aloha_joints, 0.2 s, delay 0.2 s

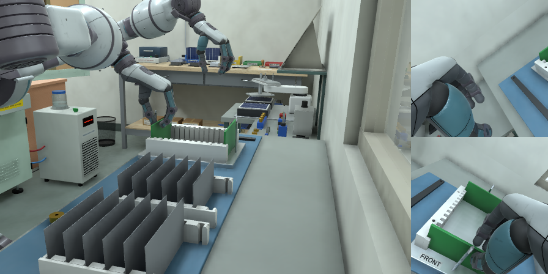R joints 144 24 -95 120 -115 91 -72, 664 87 104, 8 7 -99, 98 -17 7, 12, tips 21 42 153, 29 74 154, 6 75 155. L joints 151 65 -95 94 92 -71 16, 799 390 225, -1 0 -100, -97 26 1, 41, tips 22 -27 153, 30 -89 155, 6 -88 155. Torso joints 280. Base. Camera 885 -949 351, -8 96 -27, 100 9 2
[2.641, 1.128, -1.661, 1.649, 1.610, -1.244, 0.285, 0.34, 0.022, -0.027, 0.153, 0.030, -0.089, 0.155, 0.006, -0.088, 0.155, 2.509, 0.414, -1.653, 2.094, -2.014, 1.596, -1.265, 0.10, 0.021, 0.042, 0.153, 0.029, 0.074, 0.154, 0.006, 0.075, 0.155, 0.280, 0.000, 0.000, 0.000]

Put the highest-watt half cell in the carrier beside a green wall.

[2.641, 1.127, -1.661, 1.649, 1.610, -1.244, 0.285, 0.35, 0.022, -0.027, 0.153, 0.030, -0.089, 0.155, 0.006, -0.089, 0.155, 2.524, 0.415, -1.637, 2.086, -1.991, 1.604, -1.280, 0.10, 0.021, 0.041, 0.153, 0.029, 0.074, 0.154, 0.006, 0.074, 0.155, 0.280, 0.000, 0.000, 0.000]
